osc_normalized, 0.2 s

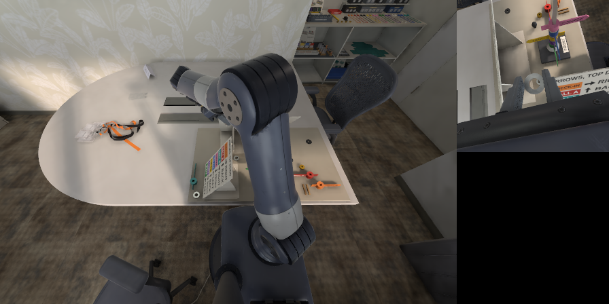R 481 154 368, 5 -63 -78, -100 -8 0, 32. Base. Head 0 56. Camera 12 154 818, 56 0 -83, 0 -100 0

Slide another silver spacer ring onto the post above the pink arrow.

[-0.110, -0.217, 0.028, 0.001, -0.001, 0.102, 0.59, 0.000, 0.000, 0.000, 0.000, 0.000]
